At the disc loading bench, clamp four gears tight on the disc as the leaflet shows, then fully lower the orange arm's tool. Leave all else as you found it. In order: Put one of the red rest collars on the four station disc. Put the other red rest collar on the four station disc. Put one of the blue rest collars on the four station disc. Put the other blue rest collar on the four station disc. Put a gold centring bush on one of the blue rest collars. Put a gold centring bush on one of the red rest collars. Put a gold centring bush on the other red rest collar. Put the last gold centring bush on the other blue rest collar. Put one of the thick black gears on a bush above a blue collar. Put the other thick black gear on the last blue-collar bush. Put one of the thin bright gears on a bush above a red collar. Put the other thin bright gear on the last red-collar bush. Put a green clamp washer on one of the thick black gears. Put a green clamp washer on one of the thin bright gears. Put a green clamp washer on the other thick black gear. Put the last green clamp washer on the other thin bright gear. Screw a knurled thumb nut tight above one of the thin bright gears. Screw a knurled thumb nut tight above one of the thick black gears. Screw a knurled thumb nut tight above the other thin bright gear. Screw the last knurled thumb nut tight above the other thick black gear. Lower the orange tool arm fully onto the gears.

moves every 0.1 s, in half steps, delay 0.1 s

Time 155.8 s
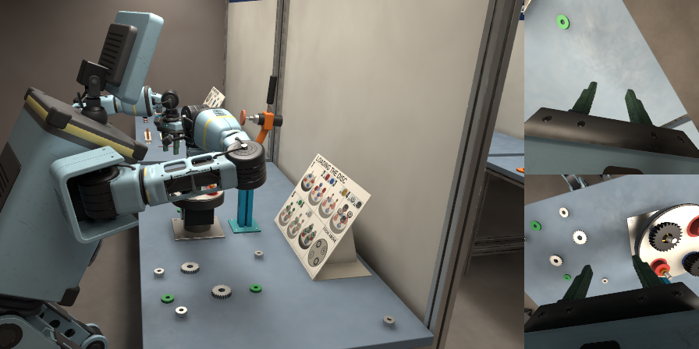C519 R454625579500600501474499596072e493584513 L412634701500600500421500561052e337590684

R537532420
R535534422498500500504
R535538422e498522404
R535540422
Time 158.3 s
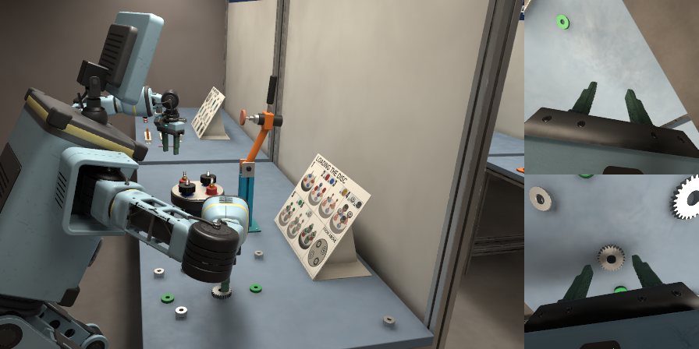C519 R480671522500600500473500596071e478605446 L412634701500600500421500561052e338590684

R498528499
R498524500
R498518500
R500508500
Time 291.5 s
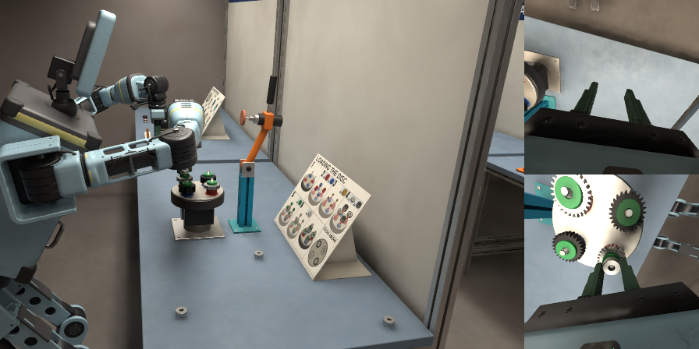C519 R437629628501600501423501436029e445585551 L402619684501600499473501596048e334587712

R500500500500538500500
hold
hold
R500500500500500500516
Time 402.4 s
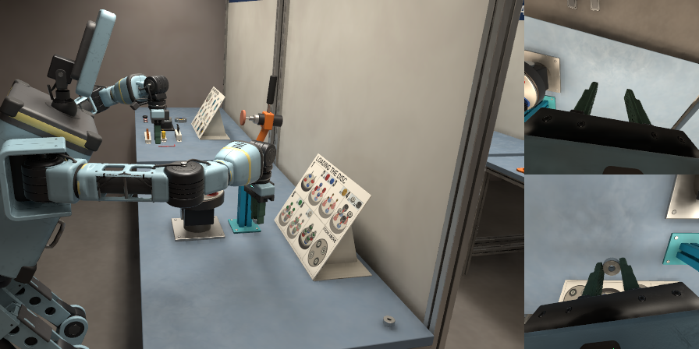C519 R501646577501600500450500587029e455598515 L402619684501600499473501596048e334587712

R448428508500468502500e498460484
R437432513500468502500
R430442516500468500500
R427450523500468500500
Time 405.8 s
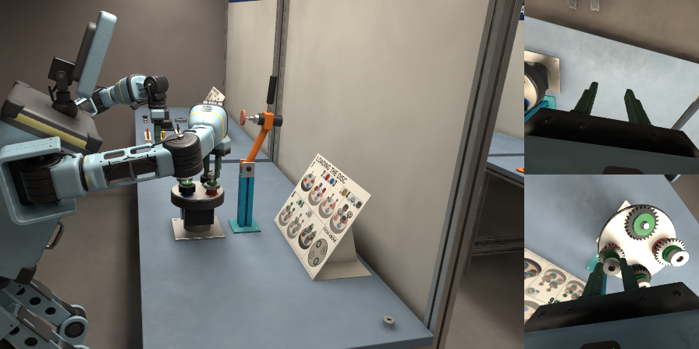C519 R462627613500600500408500539029e451586538 L402619684501600499473501596048e334588712

R500504500
R500504500
R500504498
R500504498
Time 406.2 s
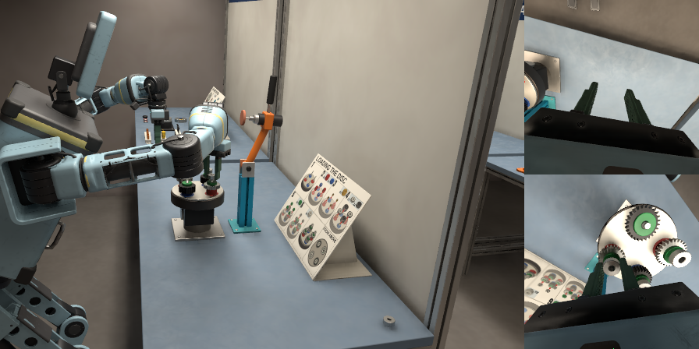C519 R462628613500600500408500539029e451587538 L402619684501600499473501596048e334588712

R500504498
hold
hold
R500506498
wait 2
R500506498498508500500
R500504498498522500500
R500504498500542500500
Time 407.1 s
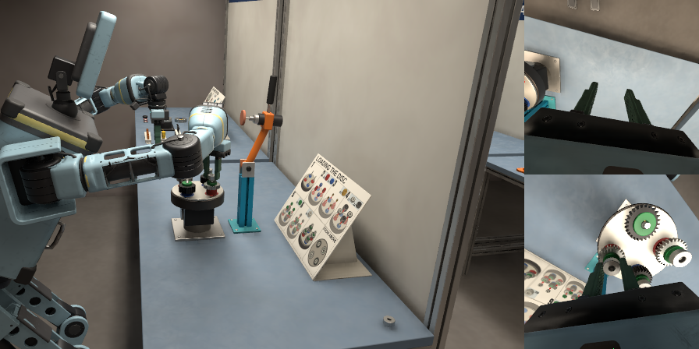C519 R462628613500600500409500541029e451587538 L402619684501600499473501596048e334588712

R500504498500562500500
R500504498500574502500
R500504498500580502500
R501504498500580502500
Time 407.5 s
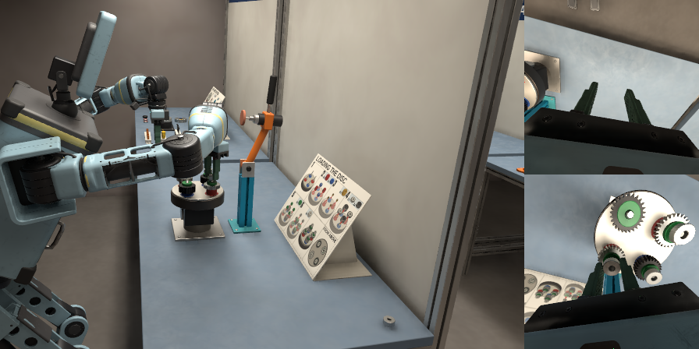C519 R462628613501600501433500574029e451587537 L402619684501600499473501596048e334588712

R501504498500580502500
R501504498500580500500
R501504498500580500500
R501504498500580502500
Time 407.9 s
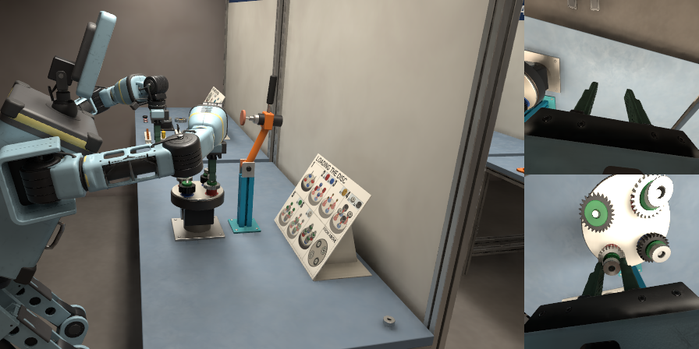C519 R462628613501600501485500599029e451586537 L402619684501600499473501596048e334588712

R501504498500580502500
R501504496500580500500
R501504496500580500500
R501504496500580500500
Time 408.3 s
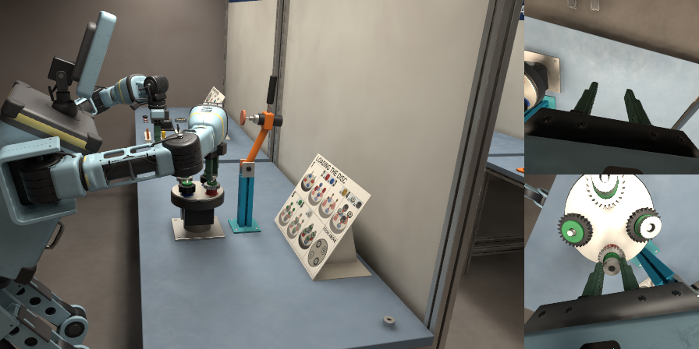C519 R462628613500600501542499591029e451586537 L402619684501600499473501596048e334588712

R501504496500580500500
R501504496500582500500
R501504496500580500500
R501504496498580500500
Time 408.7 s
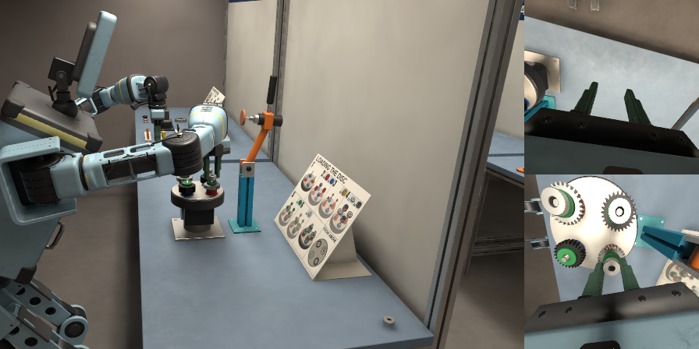C519 R462628613501600501586499551029e450585537 L402619684501600499473501596048e334588712

R501504496499580502500
R499504496500580500500
R499504496500580500500
R499506494499580502500
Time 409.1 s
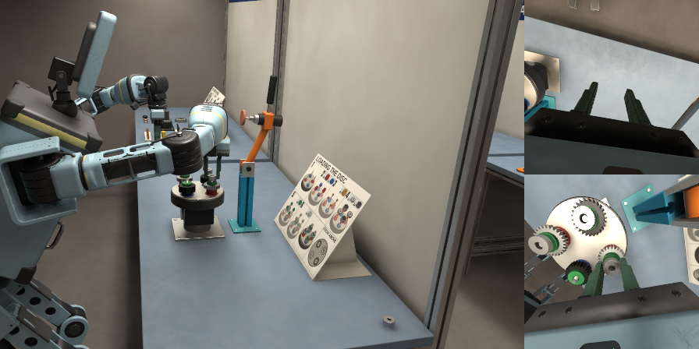C519 R463628613501600501600499495029e450584537 L402619684501600499473501596048e334588712

R499504494499580502500
R499504496499580502500
R499504496499580502500
R499504496500580502500
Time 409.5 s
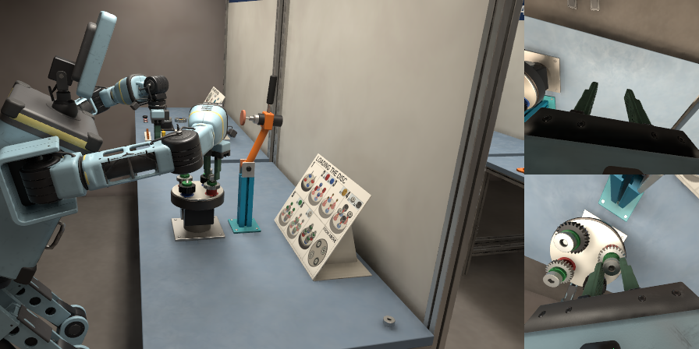C519 R463628613501600501580500441029e450584537 L402619684501600499473501596048e334588712

R499504496500580502500
R499504496499580502500
R499504496499580502500
R497504497500580502500
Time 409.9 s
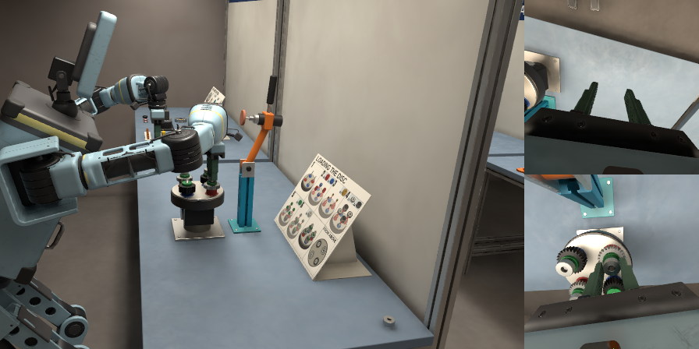C519 R463628613501600500534500406029e450583537 L402619684501600499473501596048e334588712

R497506497500580500500
R497504497500580502500
R497504497500580502500
R497504497499580502500
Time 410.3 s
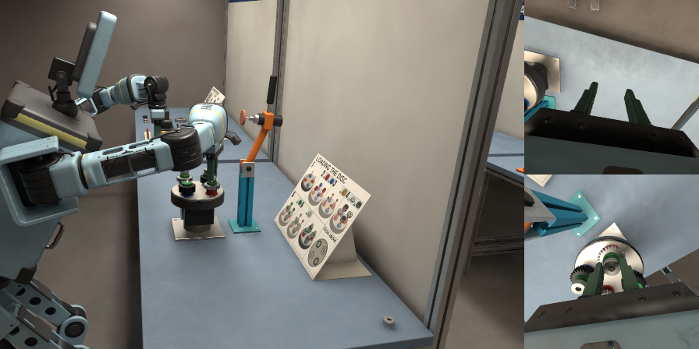C519 R463628613501600501476501403029e450582537 L402619684501600499473501596048e334588712

R497504497499580502500
R498504499500580500500
R498504499500580500500
R500504498500572502500
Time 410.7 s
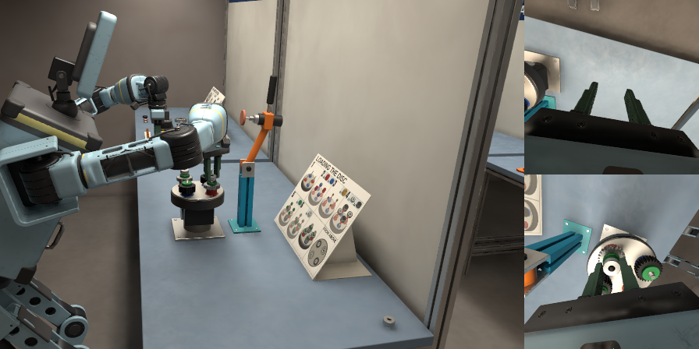C519 R463628613501600500426501433029e450581537 L402619684501600499473501596048e334588712

R500504498500556502500
R500504498500538500500
R500504498498520500500
hold
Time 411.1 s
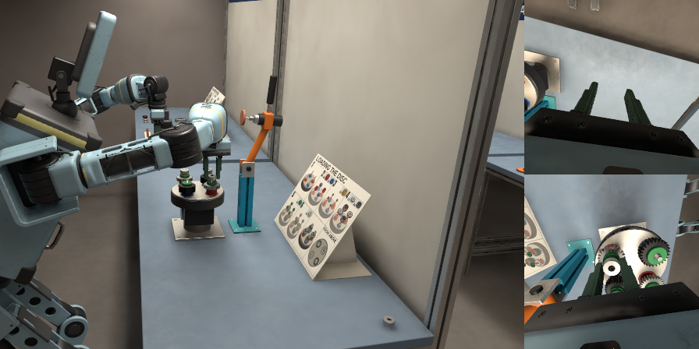C519 R463628613501600501405501468029e450580537 L402619684501600499473501596048e334588712

hold
R500500500500500500500
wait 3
R500500500500500500515
R500500500500500500509
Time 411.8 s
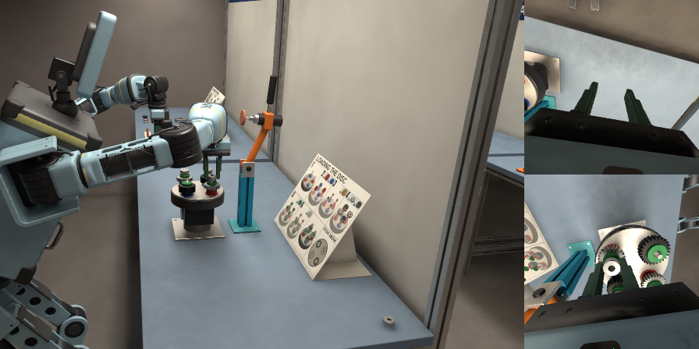C519 R463628613500600500404501471029e450580537 L402619684501600499473501596048e334588712

hold
hold
hold
R500502500500488500500
R500504498500470500500
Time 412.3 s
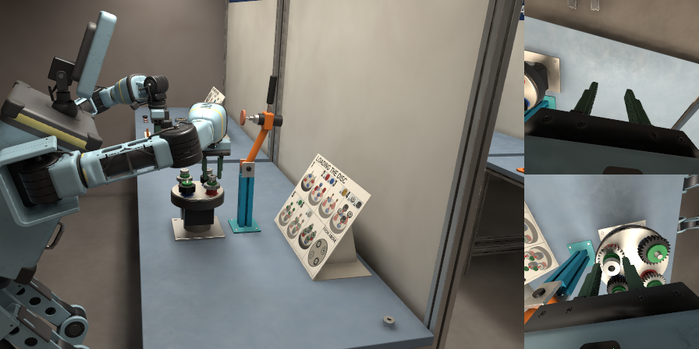C519 R463628613501600500405501470038e450580537 L402619684501600499473501596048e334588712

R500504498498446500500
R500502500498424500500
R499502502500406500500
R500500500500396500500
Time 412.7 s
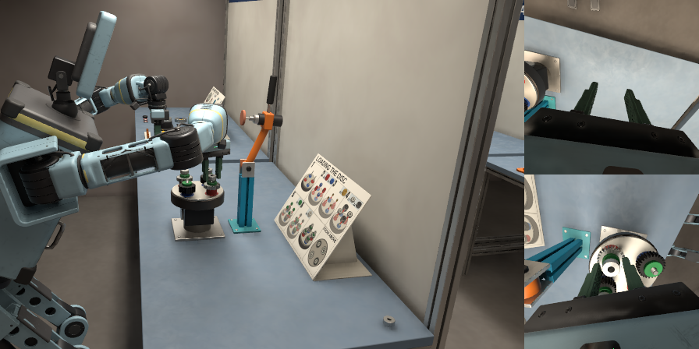C519 R462629613500600500428500431038e450581537 L402619684501600499473501596048e334588712

R500500498500392500500
R500500500500392500500
R500502500500392500500
R500502500500392500500
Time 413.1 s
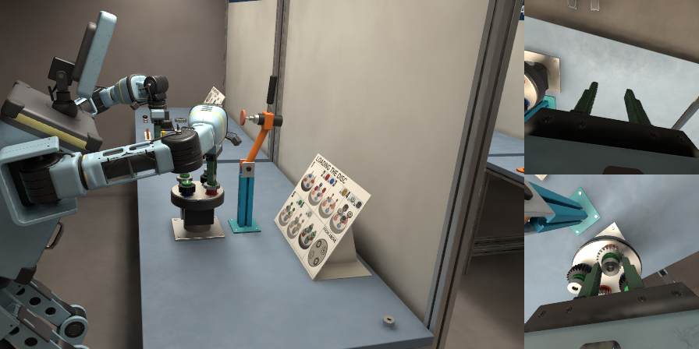C519 R462629613500600500499500400038e450583537 L402619684501600499473501596048e334588712

R500500500500392500500
R500498500500390500500
R500500500500390500500
R500500500500392500500
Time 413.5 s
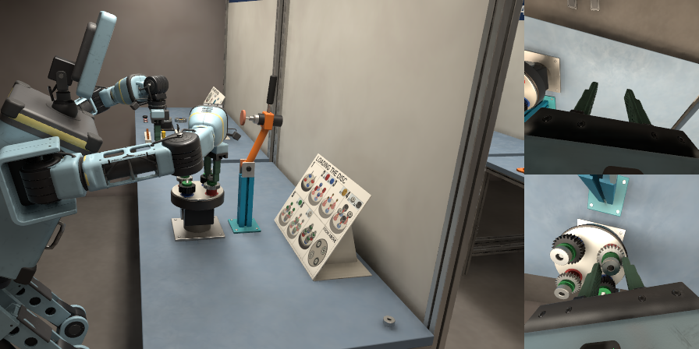C519 R462629613500600500572500431038e451585537 L402619684501600499473501596048e334588712

R500500500500392500500
R500500500500392500500
R500500500500390500500
R500500500500390500500
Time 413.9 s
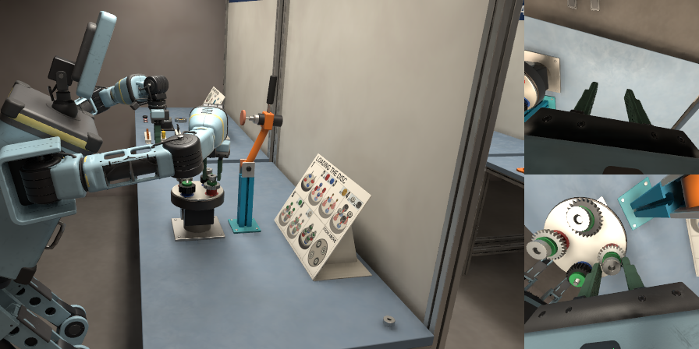C519 R462629613500600500600500504038e451587537 L402619684501600499473501596048e334588712

R500500500500392500500e500498498
R500500500500392500500
R500500500500390500500
R500502500500390500500
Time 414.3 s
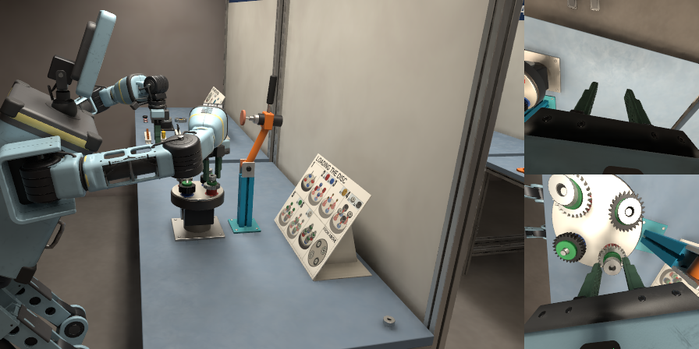C519 R462629613500600500566500576038e451587537 L402619684501600499473501596048e334587712

R500500500500390500500
R502500500500392500500
R502500500500392500500
R500498500500392500500
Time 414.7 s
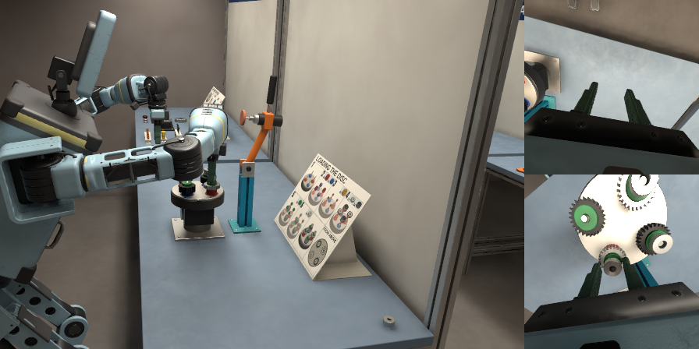C519 R463629613500600500490500600038e451588537 L402619684501600499473501596048e334587712

R500498500500394500500
R500500500500402500500
R500502500500418500500
R500500500500438500500
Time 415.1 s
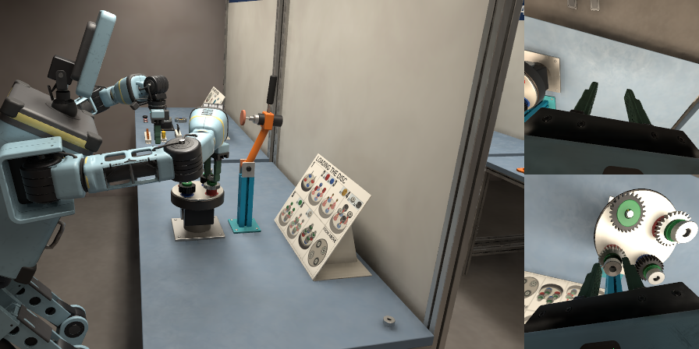C519 R463628613500600501425500566038e451589538 L402619684501600499473501596048e334587712

R500500500500454500500
R500498500500464498500
R498500500500476498500
R498500500500490500500
